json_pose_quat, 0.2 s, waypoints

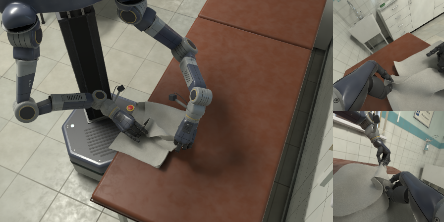R 388 127 716, 37 57 -74, 85 12 52, 0, tips 22 60 117, 21 73 125, 5 42 123, -12 49 119, -28 103 103. L 535 235 774, -10 -10 -99, -73 68 0, 5, tips 12 -37 122, 21 -50 125, 4 -65 124, -13 -48 122, -27 -49 109. Camera 1214 -85 2073, -53 21 -82, 36 93 0
{"right": {"position": [0.388, 0.127, 0.716], "rotation": [0.023, -0.554, -0.749, -0.362], "gripper": 0.000, "thumb": [0.022, 0.060, 0.117], "index": [0.021, 0.073, 0.125], "middle": [0.005, 0.042, 0.123], "ring": [-0.012, 0.049, 0.119], "little": [-0.028, 0.103, 0.103]}, "left": {"position": [0.535, 0.235, 0.774], "rotation": [0.064, 0.399, -0.914, 0.027], "gripper": 0.005, "thumb": [0.012, -0.037, 0.122], "index": [0.021, -0.050, 0.125], "middle": [0.004, -0.065, 0.124], "ring": [-0.013, -0.048, 0.122], "little": [-0.027, -0.049, 0.109]}}

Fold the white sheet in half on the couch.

{"right": {"position": [0.390, 0.135, 0.714], "rotation": [0.018, -0.566, -0.740, -0.363], "thumb": [0.020, 0.072, 0.110], "index": [0.020, 0.060, 0.122], "middle": [0.005, 0.038, 0.120], "ring": [-0.012, 0.051, 0.120]}, "left": {"position": [0.536, 0.240, 0.773], "rotation": [0.064, 0.398, -0.915, 0.027], "gripper": 0.000, "thumb": [0.016, -0.046, 0.119], "index": [0.020, -0.038, 0.120], "little": [-0.028, -0.050, 0.109]}}
